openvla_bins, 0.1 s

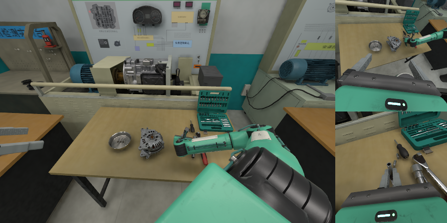R 113 173 903, 19 -13 97, 98 13 -17, 10. L -391 74 362, 46 9 88, 85 23 -47, 110. Camera 735, 0 -79 -62

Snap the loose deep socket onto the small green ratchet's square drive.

128 128 128 128 128 128 87 128 128 128 128 128 128 255
